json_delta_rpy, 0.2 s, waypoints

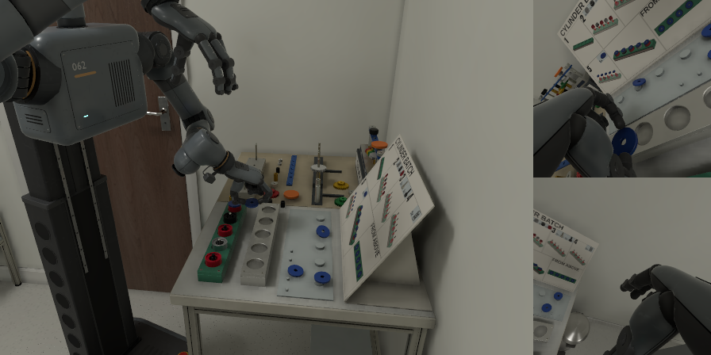R 468 -85 489, 0 0 -100, 100 0 0, 96, tips 17 -13 122, 29 106 123, 6 107 125, -18 107 121. L 420 180 92, 0 18 -98, -82 -57 -10, 19, tips 17 -21 108, 26 -69 109, 6 -44 68, -13 -42 60. Base. Camera 902 -687 645, -41 81 -43, 89 45 0

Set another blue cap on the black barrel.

{"right": {"position": {"x": 0.4, "y": 0.9, "z": -0.4}, "rotation": {"roll": 0.0, "pitch": -0.1, "yaw": 0.0}, "thumb": {"thumb_x": 0.0, "thumb_y": 0.1, "thumb_z": 0.0}}, "left": {"position": {"x": -45.1, "y": 2.3, "z": -4.3}, "rotation": {"roll": -4.5, "pitch": -0.6, "yaw": 8.0}, "grip": 0.05, "thumb": {"thumb_x": 2.0, "thumb_y": -14.0, "thumb_z": -4.1}, "index": {"index_x": -1.0, "index_y": 13.9, "index_z": -6.1}, "middle": {"middle_x": 0.0, "middle_y": 0.5, "middle_z": -1.5}, "ring": {"ring_x": 0.1, "ring_y": 0.8, "ring_z": 0.4}}, "base": {"forward": 0.1, "left": 0.0, "turn_left": 0.0}}
